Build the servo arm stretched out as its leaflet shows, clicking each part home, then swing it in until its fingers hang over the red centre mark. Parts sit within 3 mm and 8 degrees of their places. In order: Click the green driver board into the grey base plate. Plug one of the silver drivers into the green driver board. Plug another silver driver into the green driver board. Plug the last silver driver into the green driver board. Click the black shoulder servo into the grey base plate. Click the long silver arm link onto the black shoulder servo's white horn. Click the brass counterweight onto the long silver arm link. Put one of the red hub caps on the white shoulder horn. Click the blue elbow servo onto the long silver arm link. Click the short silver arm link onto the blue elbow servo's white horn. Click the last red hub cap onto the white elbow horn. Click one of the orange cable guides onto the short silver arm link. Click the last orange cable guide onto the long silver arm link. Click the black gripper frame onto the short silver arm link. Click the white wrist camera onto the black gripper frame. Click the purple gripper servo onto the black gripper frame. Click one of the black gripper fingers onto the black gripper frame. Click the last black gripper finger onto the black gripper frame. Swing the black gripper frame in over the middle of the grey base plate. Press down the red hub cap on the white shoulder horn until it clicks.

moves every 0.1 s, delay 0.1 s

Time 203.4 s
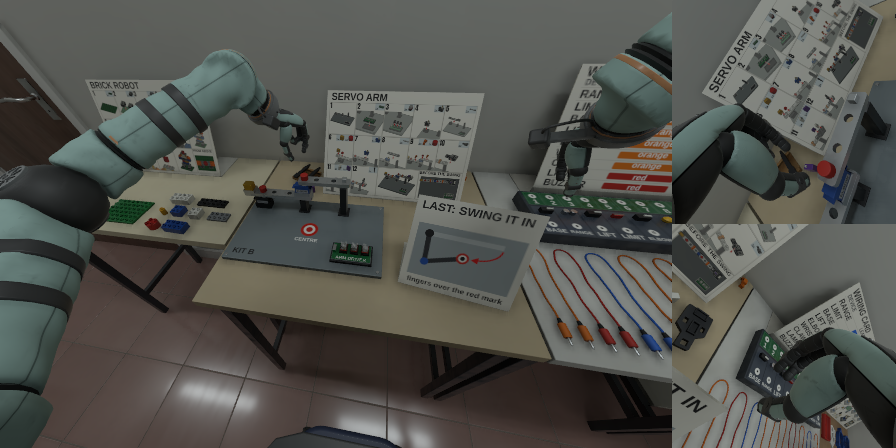C547 R593558329528595488544499590032t513517605i518561605m503562606e615510251 L473567375501600503440503420018t513482604i513439605m505463562e413542302 E509532

L504500500 B517469552
B520464560
B521461565
B521461565
B519464560
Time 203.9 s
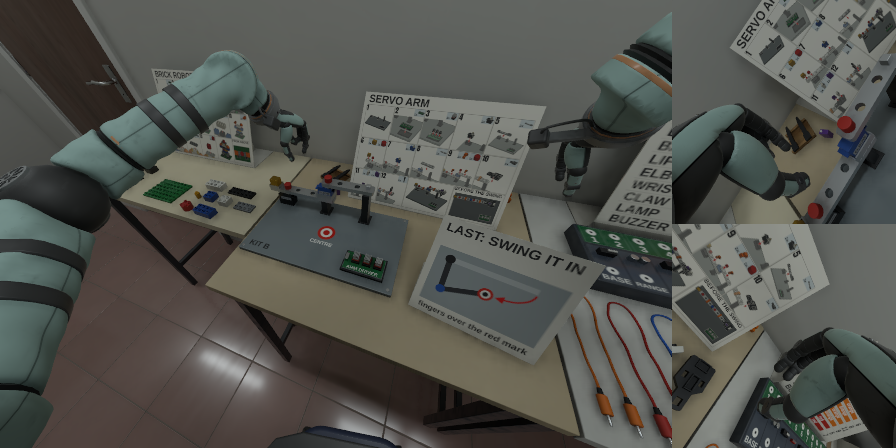C547 R593558329527595487544499590032t513517605i518561605m503562606e613510248 L473567375501600503440503420018t513482604i513439605m505463562e412542303 E509532

B516471550
B512478537
B507487521
hold
hold
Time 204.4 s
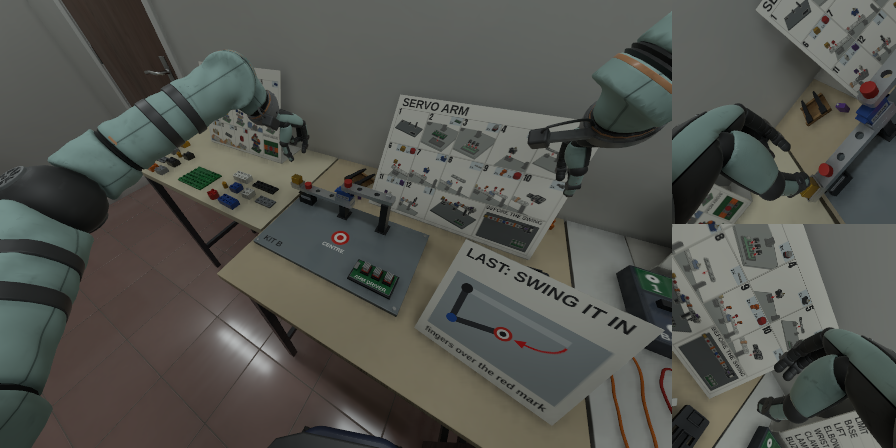C547 R592558329527595487544499590032t513517605i518561605m503562606e614510251 L472567375500600503440503420018t513482604i513439605m505463562e410541300 E509532

hold
hold
hold
hold
hold
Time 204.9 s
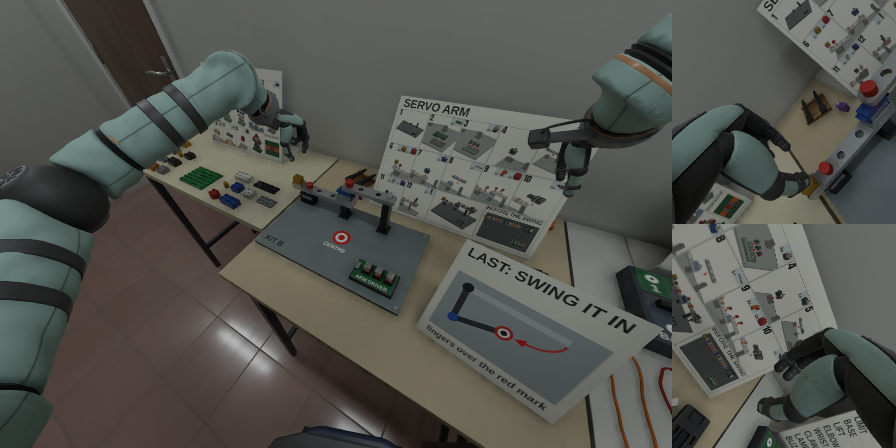C547 R593558329527595488544499590032t513517605i518561605m503562606e615510252 L473567375501600503440503420018t513482604i513439605m505463562e411541301 E509532

hold
hold
Rt500498500i499504501m501497498
Rt500490501i498513502m501486490 L500499499
Rt500480500i497521500m501479476
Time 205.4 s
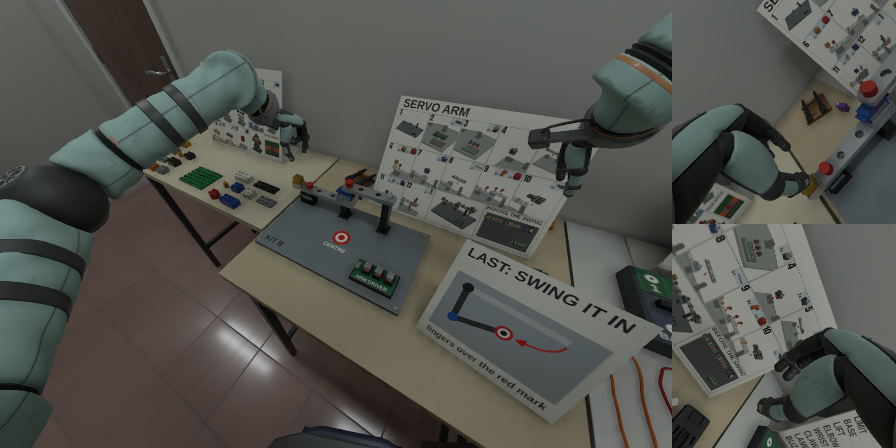C547 R593558329527595488544499590033t513516605i517563606m504559604e615510252 L473567375501600503440503420018t513482604i513439605m505463562e411541301 E509532

Rt500476498i496522497m501480464
Rt500482498i497515497m501489469
hold
hold
Rm500500498
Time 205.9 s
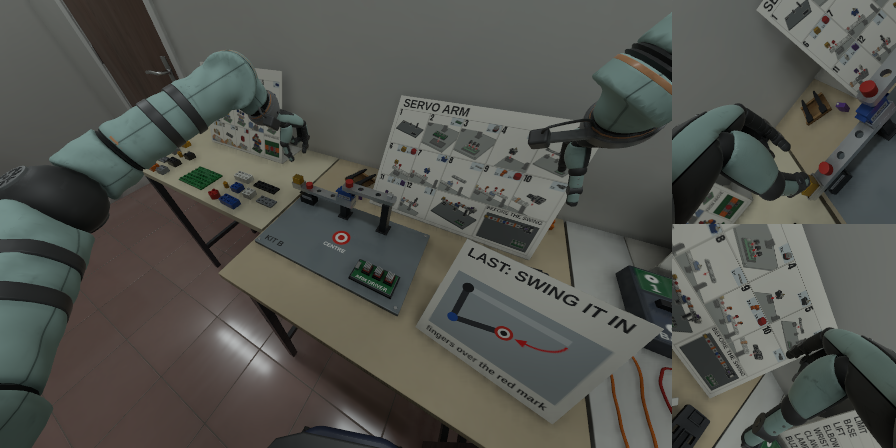C547 R593558329527595488544499590060t513490604i513589604m505536564e615510252 L473567375501600503440503420018t513482604i513439605m505463562e411541301 E509532

R501500499t500506501i499498501 L500497499
R513507499503498502500t500511501i499493501 L500489499
R528517500506496505500t500515501i500488501 L500479498
R541527500510494510500t500512500i500488500 L501472498
R549534500513492514500t500504500 L501470498
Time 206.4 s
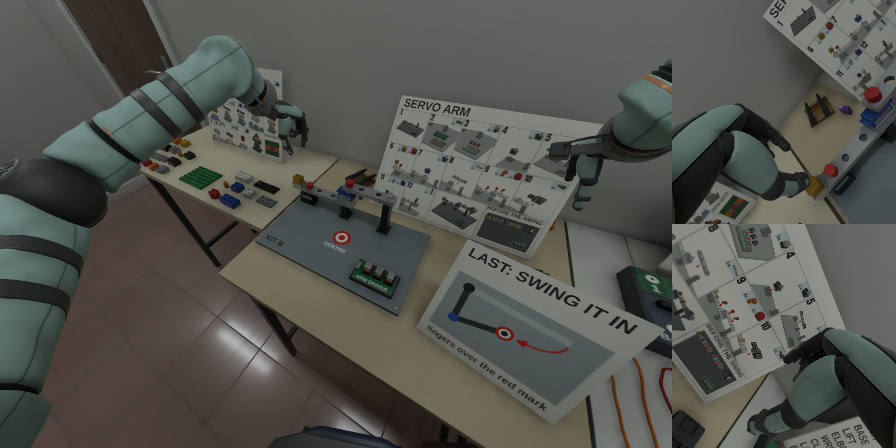C547 R601564330522597494540496591042t513503605i513578606m505536563e620514248 L473561375501600503440503420018t513482604i513439605m505463562e413539301 E509532

R550539502514492515500t500502500i500502500 L501475498
R546543505514492514500t500508500i500496501m500500499 L499482499
R539543516510494509500t500501500i500498500 L498491499
R533541528505498505500t500501500
R527536535i500499499 L498499500
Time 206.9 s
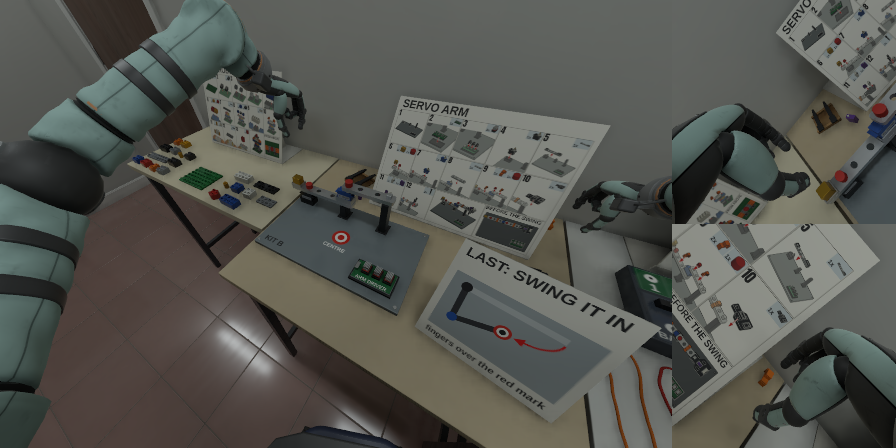C547 R624587337499599515531486594033t513509605i513572606m505536562e629528235 L473552375501600503440503420018t513482604i513439605m505463562e414534302 E509532

R523530536t500503500i500498500e489520543
R518523531t501510499i501491500m500500498e487518539
R514518524t500499500i500499500m500500501
R511513519m500500501
R508511516501500499500
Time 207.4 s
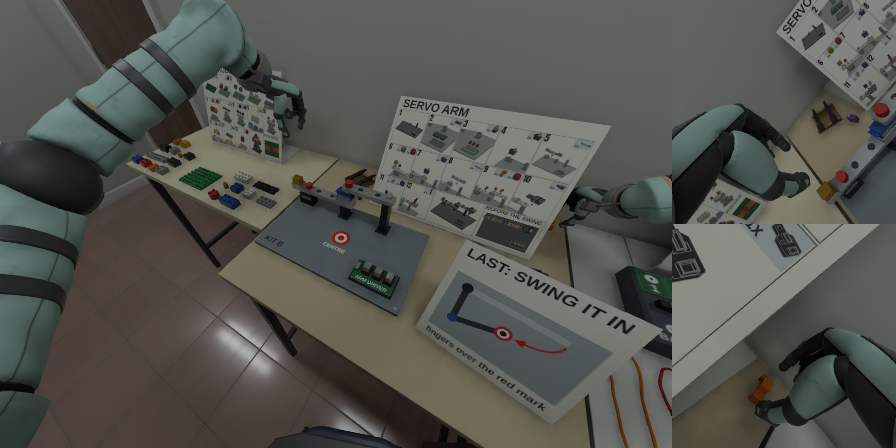C547 R635602354497599516531486594028t513512605i513568605m505536562e624538253 L473552375501600503440503420018t513482604i513439605m505463562e415534301 E509532

R504506510i500502500
R501501503
hold
hold
hold
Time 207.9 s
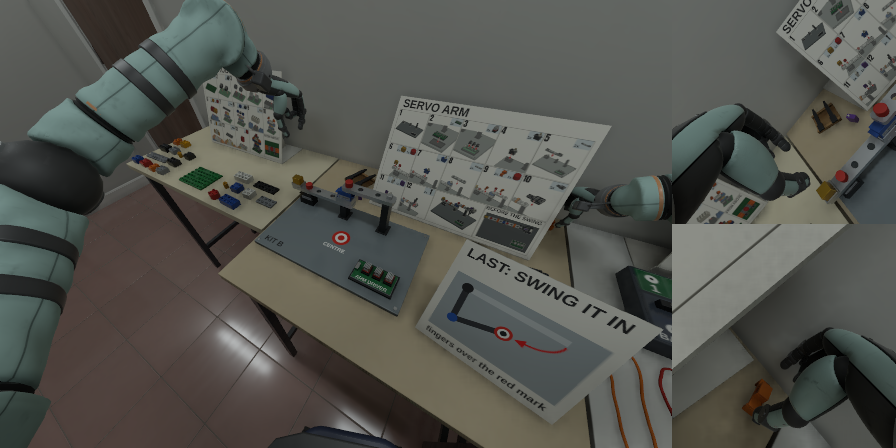C547 R637605358498599516531485594033t513508605i513570605m505536562e621542258 L473552375501600503440503420018t513482604i513439605m505463562e415534301 E509532

hold
hold
R498497500 L498499500
hold
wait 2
R498508498
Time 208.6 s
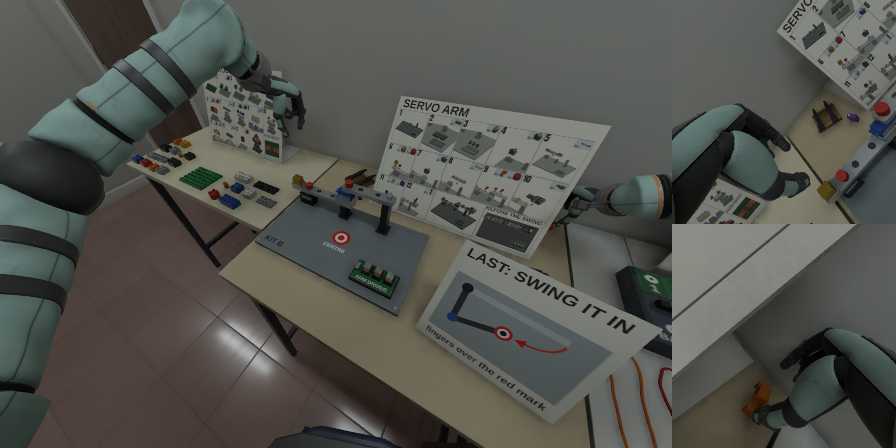C547 R637605358498599517531485594033t513508605i513570605m505536562e621542259 L473552375501600503440503420018t513482604i513439605m505463562e415534302 E509532

R498517497
R499516498
R499510498
R499504498
hold
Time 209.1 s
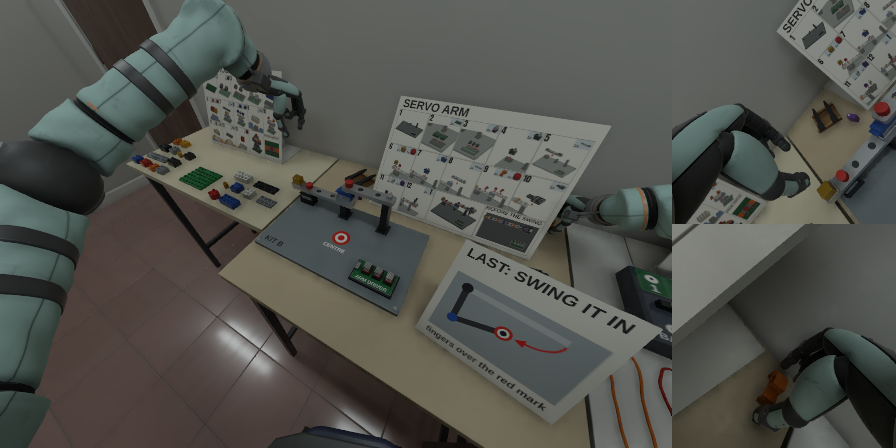C547 R637612358498599516531485594033t513508605i513570605m505536562e621546259 L472552375501600503440503420018t513482604i513439605m505463562e415534301 E509532

hold
Rt500502500i500497500
Rt500505500i500495500
hold
Ri500495500
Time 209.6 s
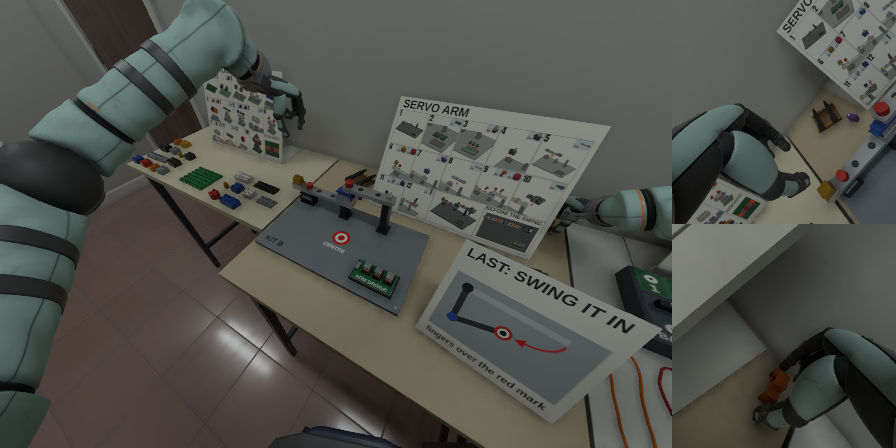C547 R637612358498599516531485594029t513510605i513567605m505536562e621546260 L473552375501600503440503420018t513482604i513439605m505463562e415534302 E509532

Rt500504500i500495500
Rt500504500i500495500
Rt500504500i500495500
Rt500505500i500495500
Rt500502500i500498500
Rt500506499i500495499m500500499
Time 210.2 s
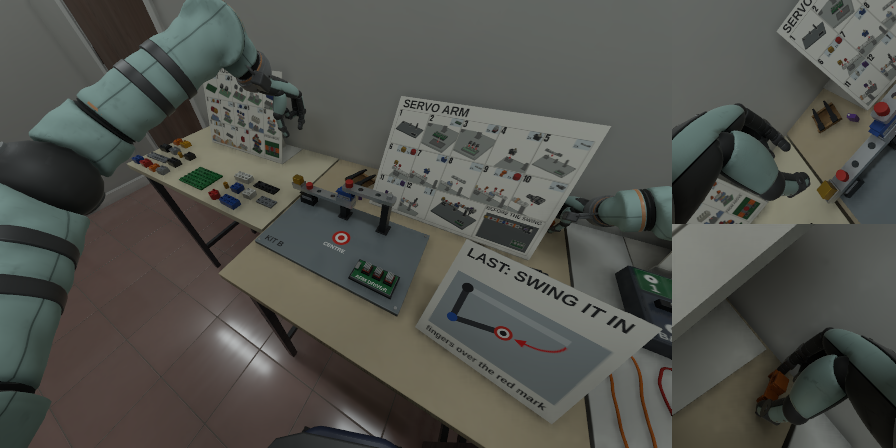C547 R637612358498599516531485594022t513514605i513561606m505536562e621546260 L473552375501600503440503420018t513482604i513439605m505463562e415534302 E509532

Rt501510498i501490498m500500497
R498496499t501511498i501489497
R498493499t500512498i501488497m500500497
R499490499m500500497
R499488498
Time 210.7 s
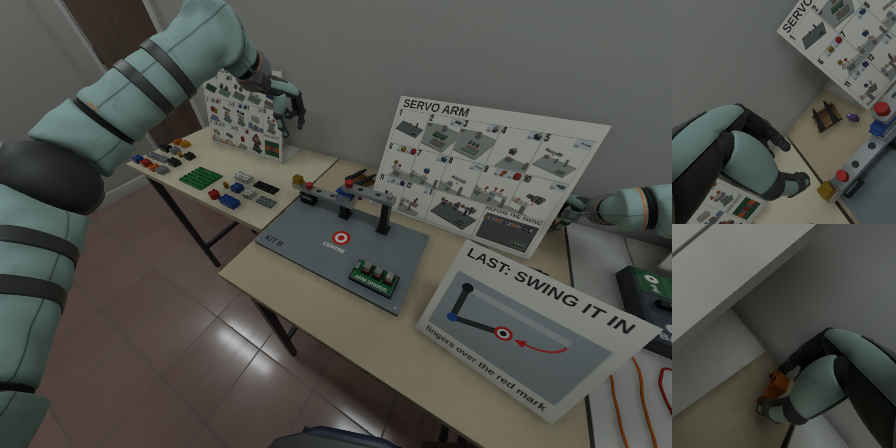C547 R637611358498599516531485594020t513516605i513559605m505537559e621545259 L472552375501600503440503420018t513482604i513439605m505463562e415534301 E509532

R499488498t501512498m500500497
R498489499
R498493499
Rm500500498
hold
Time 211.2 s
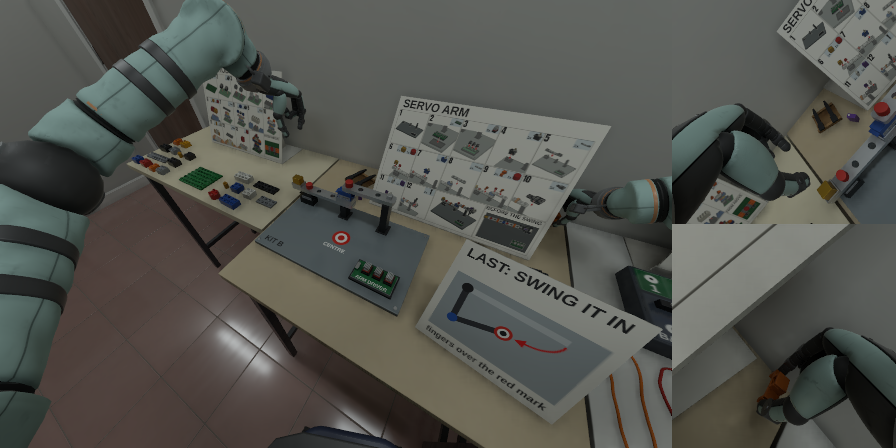C547 R637607358498599517531485594020t512516605i512559605m505537554e621543259 L472552375501600503440503420018t513482604i513439605m505463562e415534302 E509532

hold
Rm500501499
hold
R498498498
hold
R499498498
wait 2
R493491490
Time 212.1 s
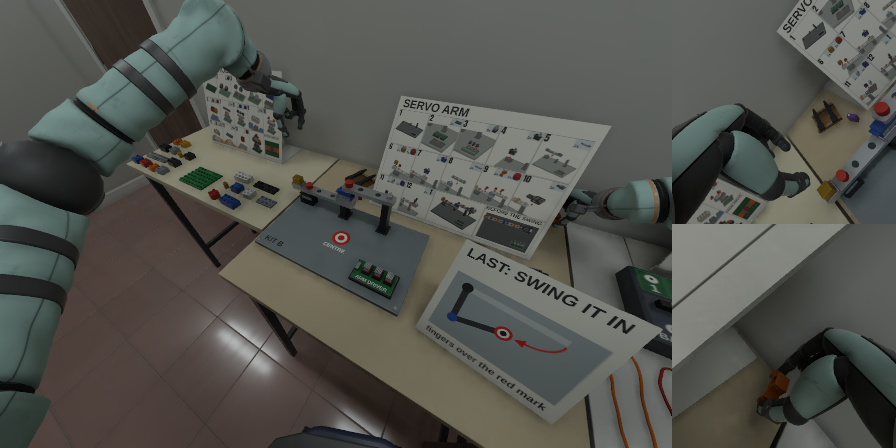C547 R637607357498599517531485594021t512516605i512559605m505538553e621543258 L472552375501600503440503420018t513482604i513439605m505463562e415534302 E509532

R488484480
R484478473
R481474468500499500500
R476469463 L499499498
R472466460
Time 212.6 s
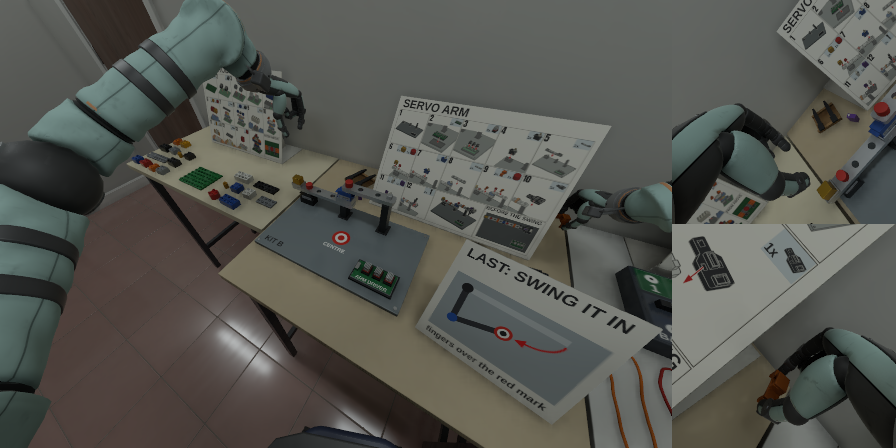C547 R631598347499598517530484594021t513516605i512559605m505538553e626534247 L472552375501600503440503420018t513482604i513439605m505463562e415534302 E509532

R465462466
R458461477500501501500
R449468490500502500500
R442478502500502500500
R439484508500503500500e489492532
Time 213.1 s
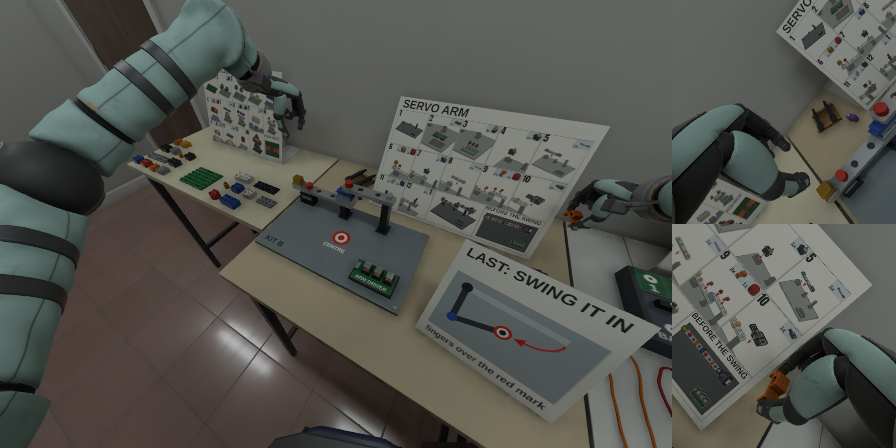C547 R611580333499598519532483593021t513516605i512559605m505538553e629526233 L473552375501600503440503420018t513482604i513439605m505463562e415534302 E509532

R438488510501503500500e484490539
R438490510501503500500e480492543
R439492511501503500500e474493547
R439493513502503500500e468492548
R439494514502503500500
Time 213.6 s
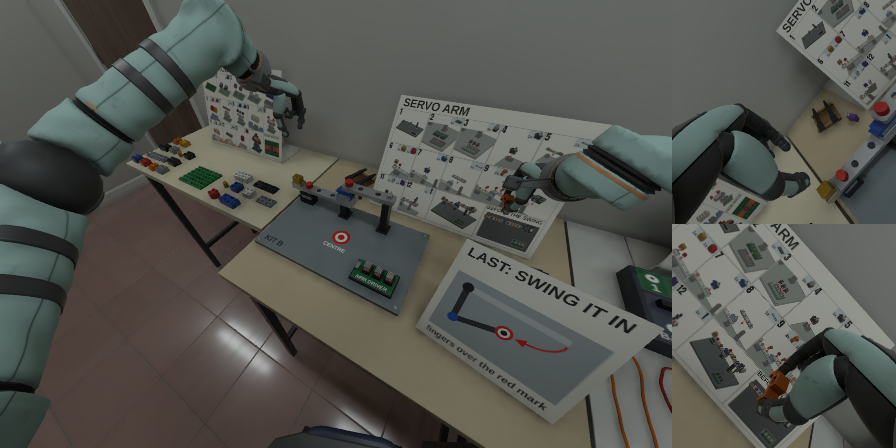C547 R578574338500598520537481591021t513516605i512559605m505538553e619521253 L473552375501600503440503420018t513482604i513439605m505463562e415534302 E509532

R441496516502503499500
R441497517502503499500
R441497518502503500500
R442498519502503500500
R443500521502503500500t500512498
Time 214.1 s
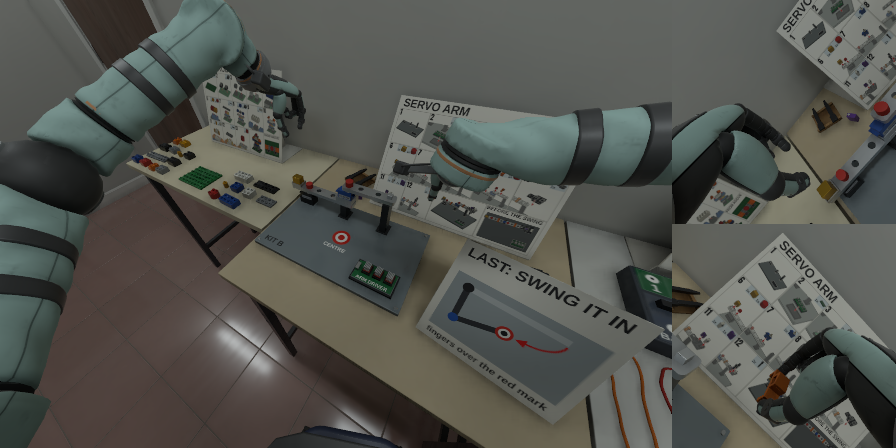C547 R544573347503597523543478588021t513516605i512559605m505538553e595517276 L473552375501600503440503420018t513482604i513439605m505463562e415534301 E509532

R445501522502502500500
R454505520501502500500e447507517
R466509516501501500500e456509512
R482511509502500500500
R495512503
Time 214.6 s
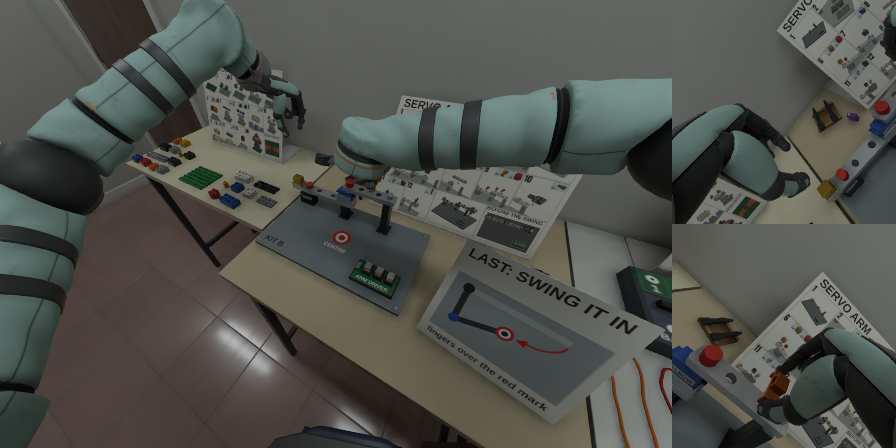C547 R517576358505597524547477585020t512516605i512559605m505538553e566520287 L473552375501600503440503420018t513482604i513439605m505463562e415534301 E509532

R501508500
hold
R501498499
hold
R501498499
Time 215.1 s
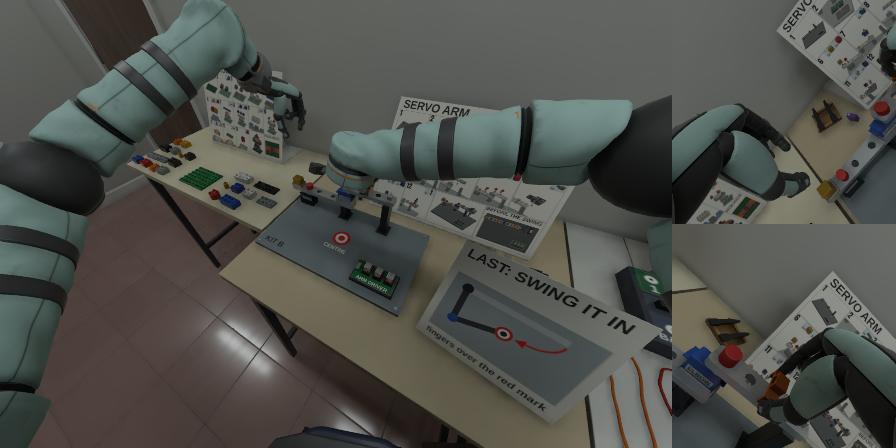C547 R515580359505597525547476585020t512516605i512559605m505538553e563523289 L473553375501600503440503420018t513482604i513439605m505463562e415534301 E509532

hold
R502499499
R504499499
hold
hold
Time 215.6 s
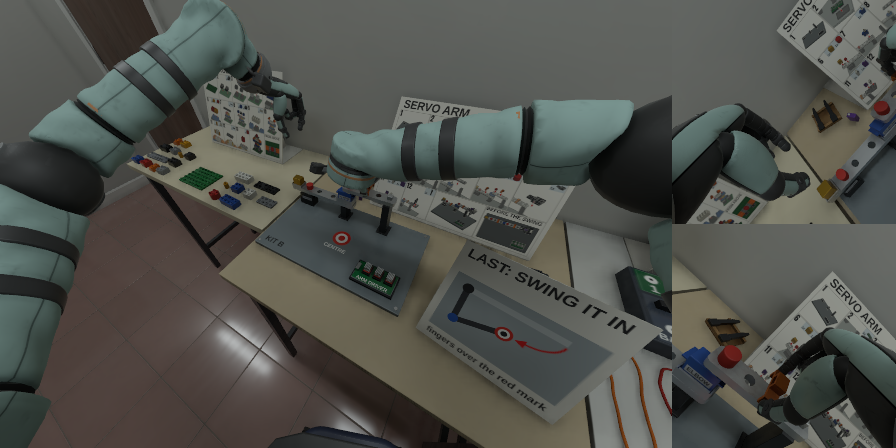C547 R516580359505597525547476585020t512516605i512559605m505538553e564523289 L473553375501600503440503420018t513482604i513439605m505463562e415534301 E509532

hold
R501500499500501501500
R501502500499502502500
R501503500
R501503499
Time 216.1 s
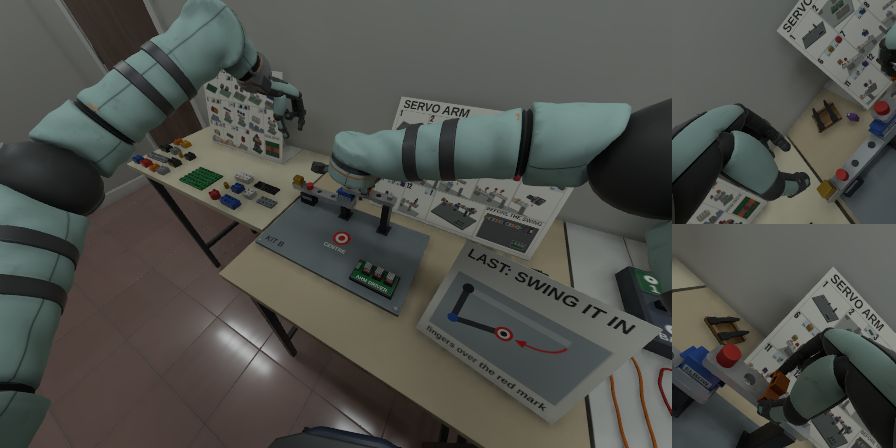C547 R516581360503597524549477584020t512516605i512559605m505538553e564524289 L473553375501600503440503420018t513482604i513439605m505463562e415534301 E509532

R502502498
R502501498
R502500500
R502500501
R502500501497500502500
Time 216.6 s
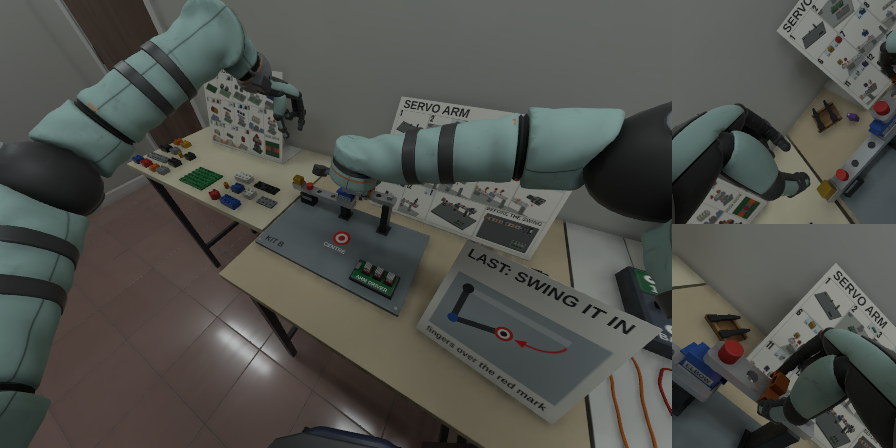C547 R516583360503597524549477584020t512516605i512559605m505538553e564525289 L473553375501600503440503420018t513482604i513439605m505463562e415534302 E509532

R502501501494500504500
R501501500493500505500
R501500500493500505500
R501500499
R501499498499500501500
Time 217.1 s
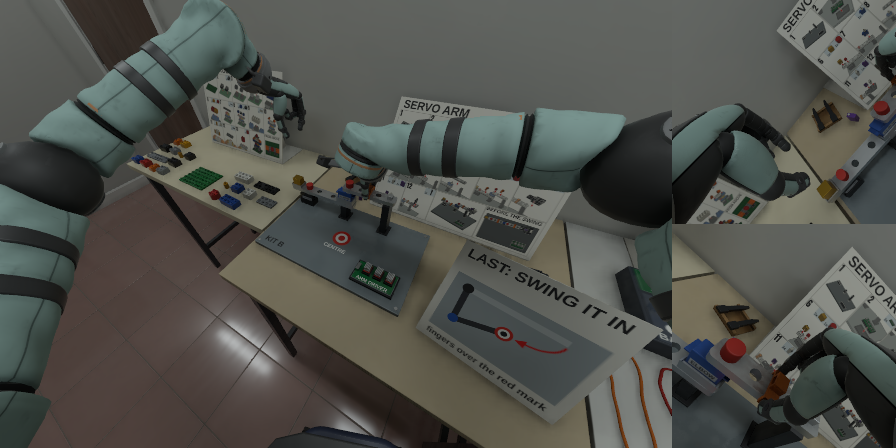C547 R516584361497599513550490586020t512516605i512559605m505538553e565527290 L473553375501600503440503420018t513482604i513439605m505463562e415534301 E509532

hold
hold
hold
hold
hold
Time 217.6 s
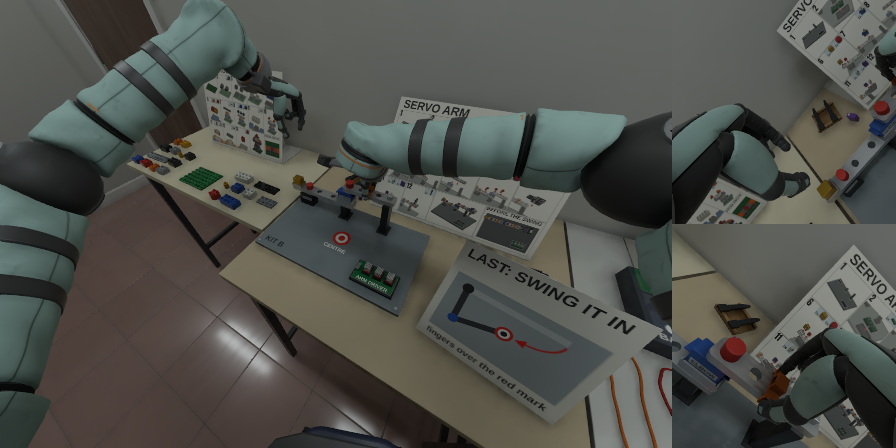C547 R516584360496599513550491586020t512516605i512559605m505538553e565527290 L473553375501600503440503420018t513482604i513439605m505463562e415534301 E509532

R500498498
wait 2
R500501499
R500503499
R501503499
R501503498499500500500
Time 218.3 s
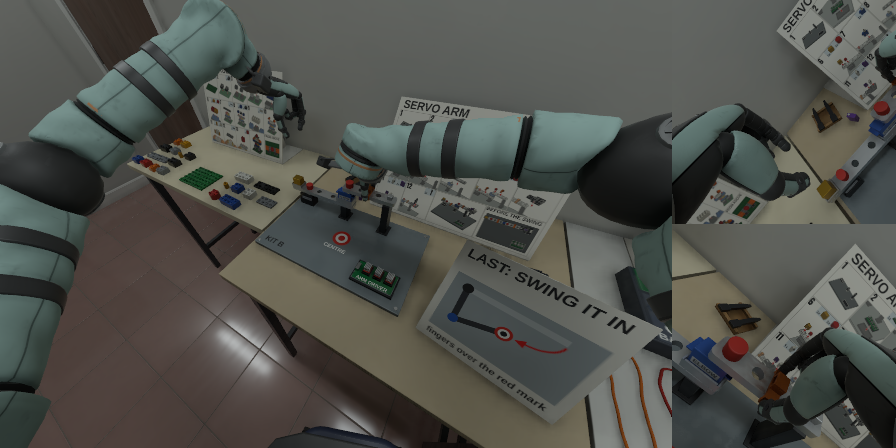C547 R516585360496599513550491586020t511516604i512559605m505538553e565527290 L473553375501600503440503420018t513482604i513439605m505463562e415534302 E509532

hold
hold
R501500499
R501498499
R501496499
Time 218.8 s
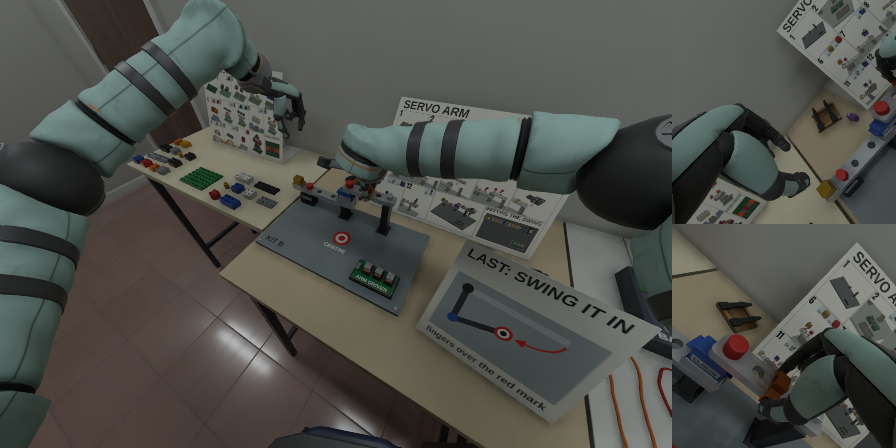C547 R516585360496599512550492586020t512516604i512560605m505538553e565528290 L473553375501600503440503420018t513482604i513439605m505463562e415534302 E509532

R501495499
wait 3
Rt501506499i501494499
Rt499500500i500499500
Rt500499500i500501500
Rt500499500i500502500
Rt500498500i500502500
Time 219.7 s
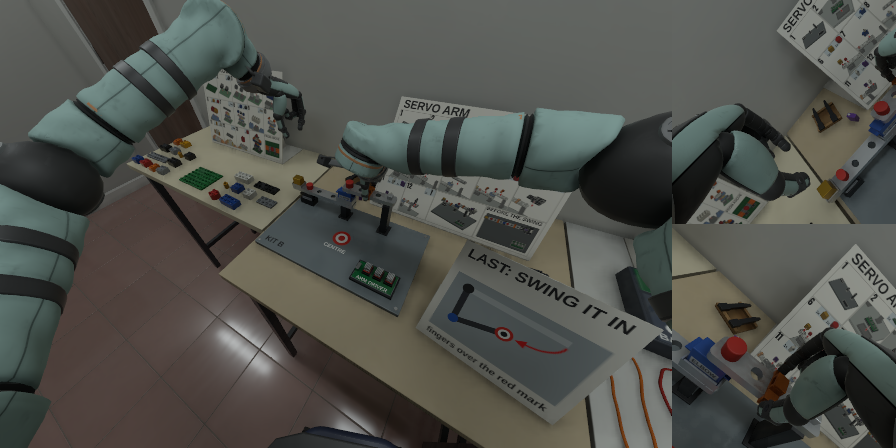C547 R516584360496599512550492586023t511514605i512561605m505538553e565527290 L473553375501600503440503420018t513482604i513439605m505463562e415534301 E509532

Rt500497500i500503500
Rt501494500i500507500m500499503
Rt501496500m500500505
Rt501498500m500500505
Rm500500505
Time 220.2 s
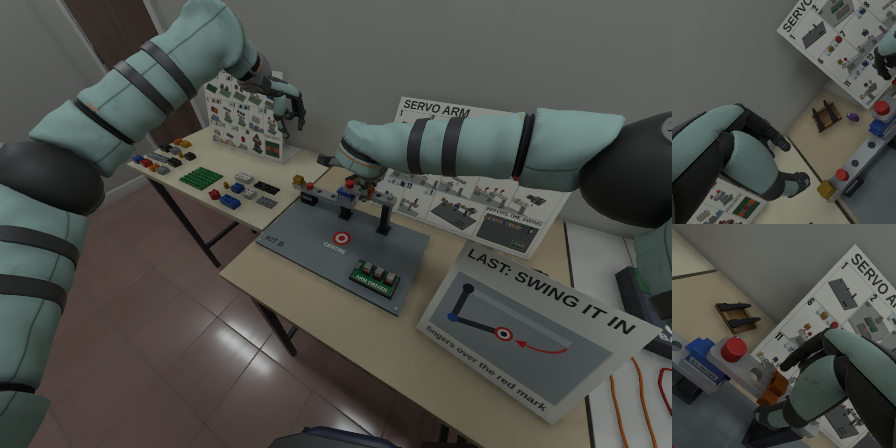C547 R516584360496599512550492586031t512509605i512568605m505537557e565527290 L473553375501600503440503420018t513482604i513439605m505463562e415534301 E509532

R501491497m500500504
R503478495m500500503
R511473485
R523475469
R532480457
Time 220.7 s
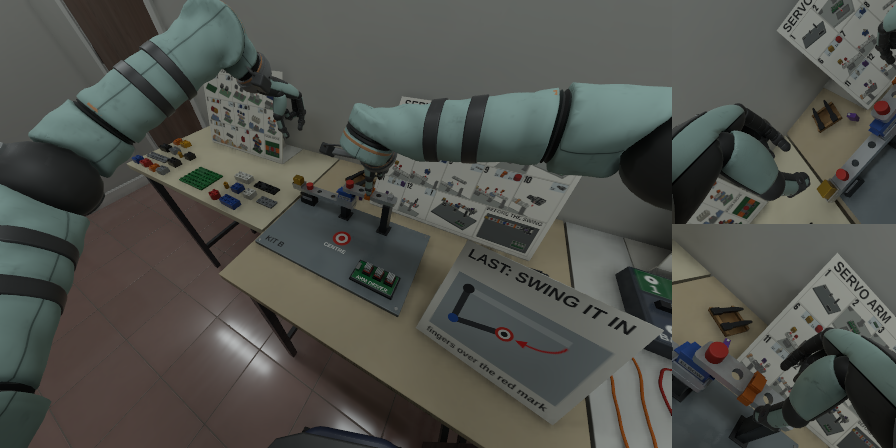C547 R520576356496599512550491586031t512509605i512569605m505537562e569522288 L473553375501600503440503420018t513482604i513439605m505463562e415534301 E509532

R536485451
R536489452
R533492456e538492476
R526495464e530497480
R518496474
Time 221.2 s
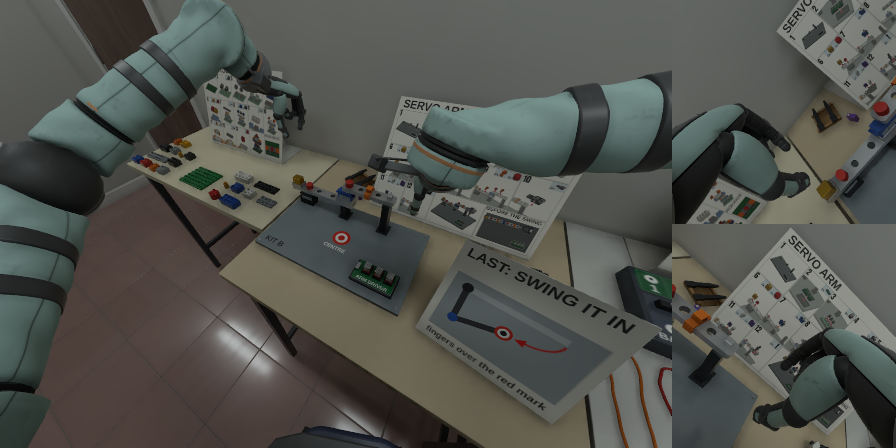C547 R538569332496599513550491586031t512509605i512569605m505537562e592511275 L473552375501600503440503420018t513482604i513439605m505463562e415534302 E509532

R511497484
R505498493
hold
hold
hold
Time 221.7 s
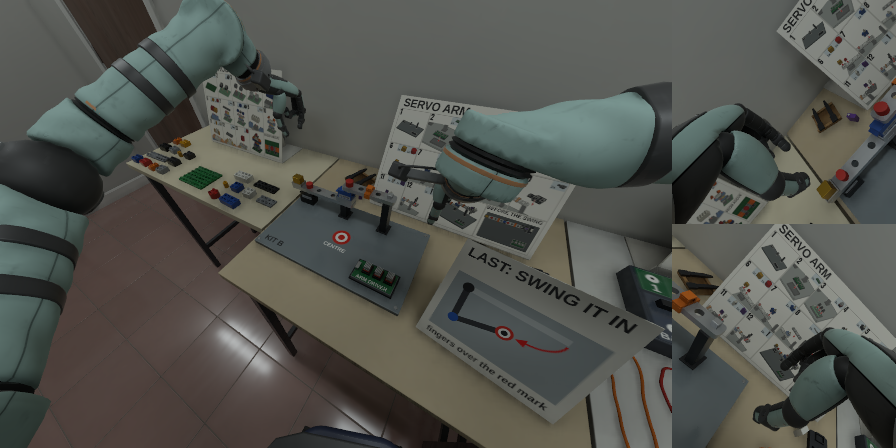C547 R542569326496599512550492586031t512509605i512569605m505537562e598510270 L473552375501600503440503420018t513482604i513439605m505463562e415534301 E509532

hold
B501503500
B505511500
B511521500
B516532500
B520542500
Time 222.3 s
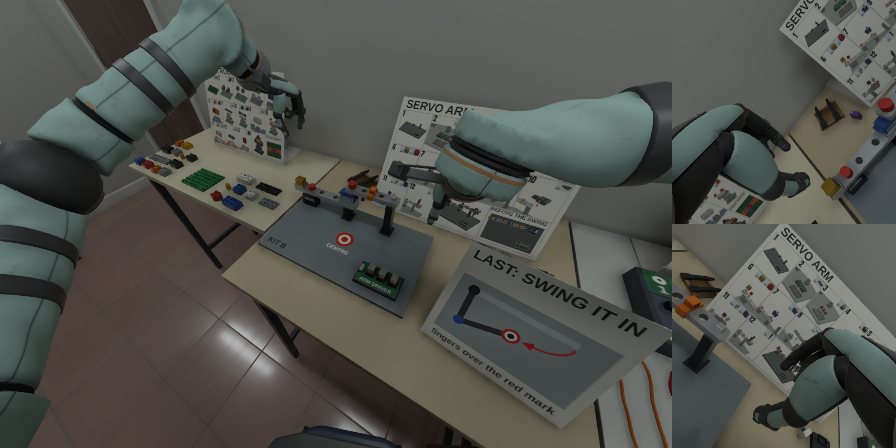C546 R541569327496599512550492586031t512509605i512569605m505537562e596510271 L472551375500600503440503420018t513482604i513439605m505463562e413534303 E509532

B523549500
B525553501
B526556501
B526556500
B525553500
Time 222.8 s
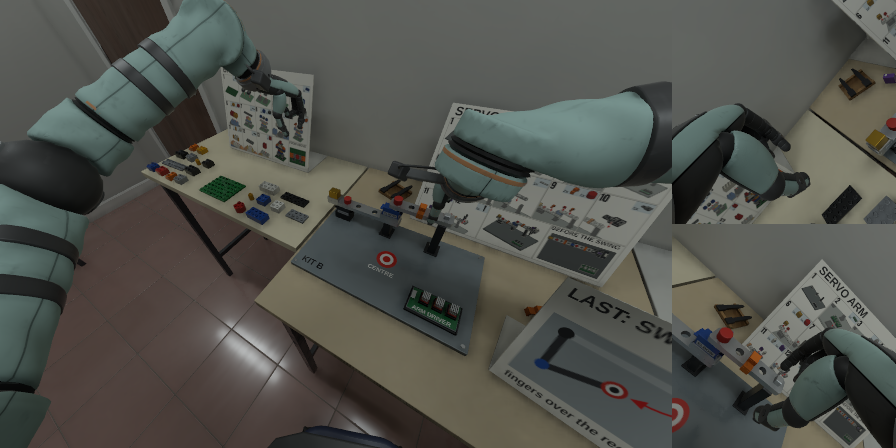C547 R542569326496599512550492586031t512509605i512569605m505537562e598510270 L473552375501600503440503420018t513482604i513439605m505463562e415534301 E509532

B523547500
B519540500
B514531500
B509520500
B504508500
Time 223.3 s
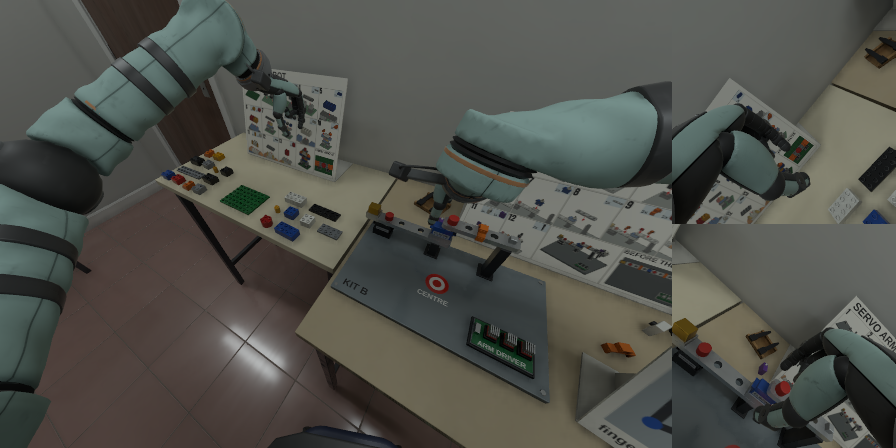C547 R542569326497599511550492586031t512509605i512569605m505537562e600509268 L473552374501600503440503420018t513482604i513439605m505463562e416534300 E509532

hold
hold
hold
hold
hold
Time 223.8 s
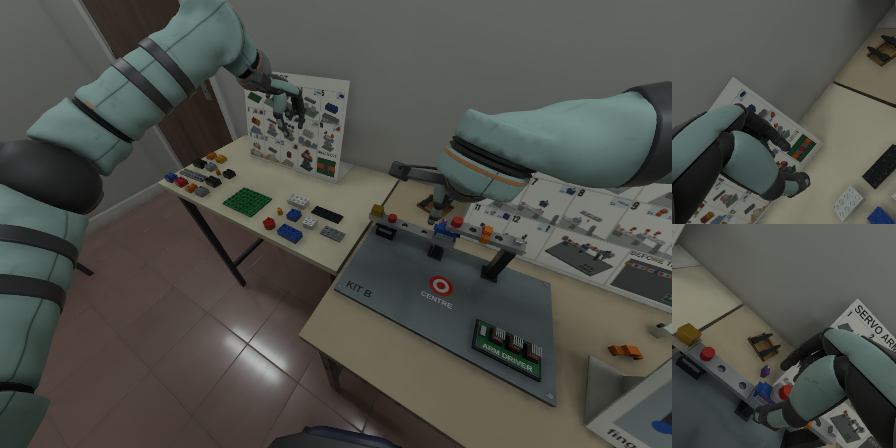C547 R542569326496599512550492586031t512509605i512569605m505537562e597510270 L472552375500600503440503420018t513482604i513439605m505463562e414534302 E509532

hold
hold
hold
hold
E499501
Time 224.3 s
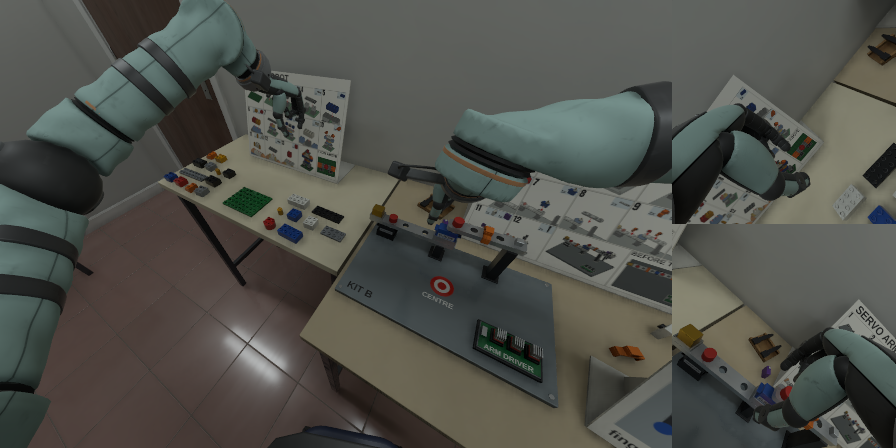C547 R542569326496599512550492586031t512509605i512569605m505537562e598510270 L473552375501600503440503420018t513482604i513439605m505463562e415534301 E509532

E485503
E458507
E424513
E394518
E374522
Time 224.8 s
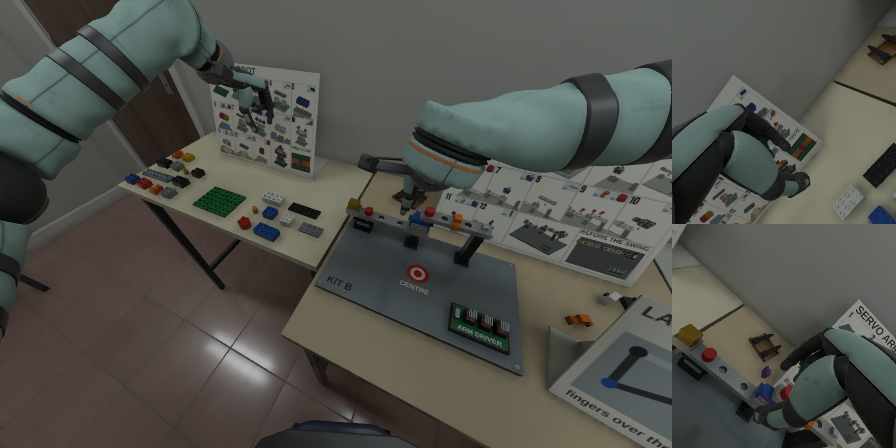C548 R527568332495599511537492592031t512509605i512569605m505537562e591509284 L451551370500600503453503412018t513482604i513439605m505463562e405533288 E500534

E369523
E380521
E404517
E439510
hold
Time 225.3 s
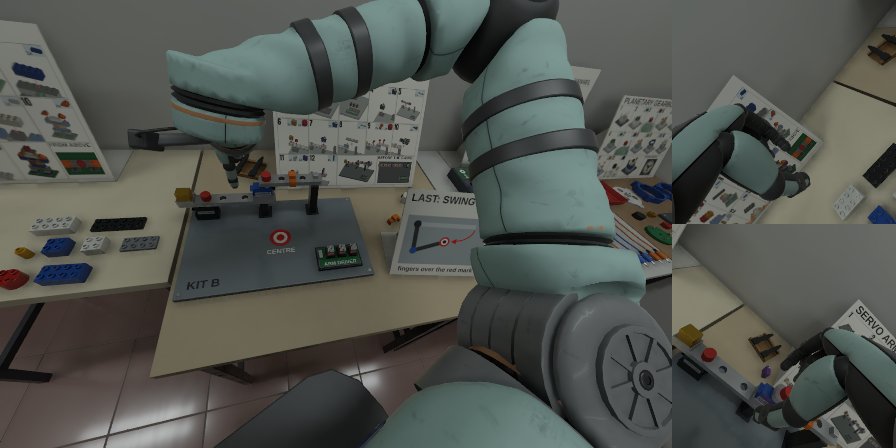C551 R460567328489599506474492596031t512509605i512569605m505537562e539508328 L376550313498600503515503401018t513482604i513439605m505463562e388532220 E462540

hold
hold
hold
hold
hold
R515500505500504499500
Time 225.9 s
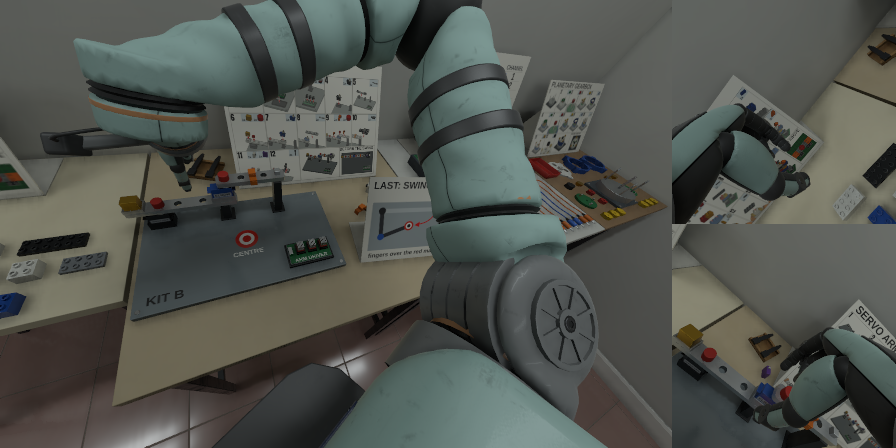C551 R449567323489599504464492593031t512509605i512569605m505537562e529508332 L368550299498600502526503403018t513482604i513439605m505463562e390532208 E456541

R531501510500508498500
R543504515501512496500
R551508518501517495500
R553512519500520494500
R553515520499522493500
